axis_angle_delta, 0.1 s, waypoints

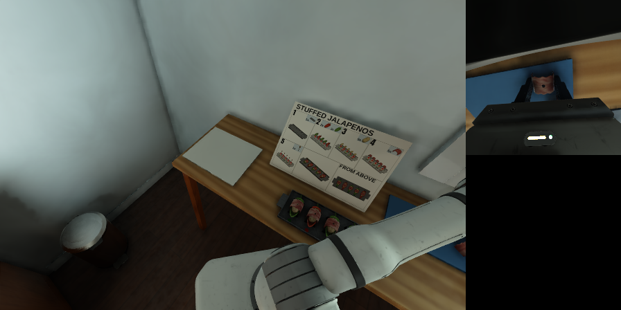R 155 -707 845, 0 0 -100, -76 -64 0, 43. Base. Head -9 48. Camera 1 137 1568, 65 -11 -75, -16 -99 0

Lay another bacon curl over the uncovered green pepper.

position: 0.0 0.0 2.0; gripper: 3.9
base: 0.0 0.0 0.0
